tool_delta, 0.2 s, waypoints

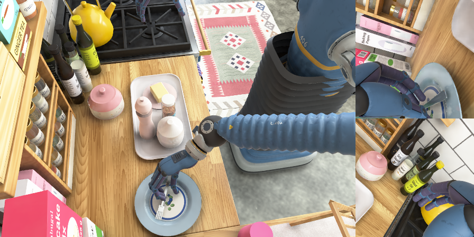R -46 573 805, 0 100 0, -99 0 -16, 116, tips 15 -27 139, 23 111 142, 6 111 142, -11 111 137. L -18 790 263, -11 88 -47, 95 23 21, 29, tips 15 -19 144, 23 -64 142, 6 -64 142, -10 -67 137. Camera 1730, 1 83 55, 100 -1 0

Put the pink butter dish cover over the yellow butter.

R500500500500500500500 L499500498500500500501t500500500i500500500m500500500r500502500
